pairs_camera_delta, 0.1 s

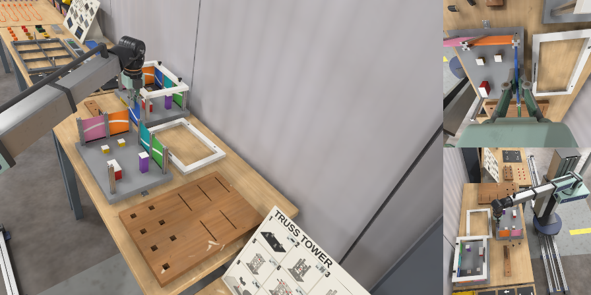R -347 -172 1170, -15 78 61, 78 -29 56, 3. Base. Camera 805, 15 -78 -61

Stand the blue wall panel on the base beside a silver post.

position x=-7 y=+35 z=+28 grip=-3 | base forward=+0 left=+0 turn_left=+0.0
